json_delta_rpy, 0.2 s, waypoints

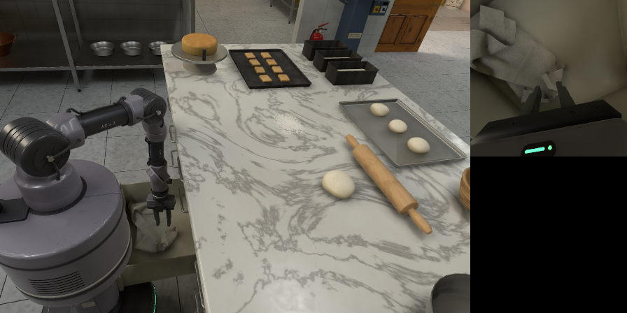R 220 -278 413, -16 -1 -99, -28 -96 5, 37. Camera -628 -283 1533, 72 -24 -65, -25 -97 9

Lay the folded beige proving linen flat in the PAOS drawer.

{"arm": {"position": {"x": -3.5, "y": -9.5, "z": -42.8}, "rotation": {"roll": 1.4, "pitch": -0.8, "yaw": 10.7}, "grip": 0.29}}
